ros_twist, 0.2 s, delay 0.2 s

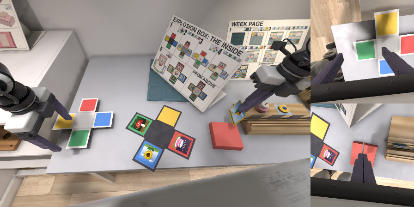R 357 -373 160, 4 17 -98, -23 -96 -18, 0. L 398 278 116, 0 0 -100, 99 -11 0, 108. Base. Head -10 54. Camera 142 -13 565, 58 -10 -81, -17 -99 0

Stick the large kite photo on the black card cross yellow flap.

right_twist: {linear: {x: 0.071, y: 0.261, z: -0.033}, angular: {x: 0.06, y: 0.00, z: 1.08}}
right_gripper: {position: 0.000}
left_twist: {linear: {x: 0.000, y: 0.000, z: 0.000}, angular: {x: 0.00, y: 0.00, z: 0.00}}
left_gripper: {position: 0.108}
cmd_vel: {linear: {x: 0.000, y: 0.000}, angular: {z: 0.00}}
head: {pan: 0.00, tilt: 0.00}
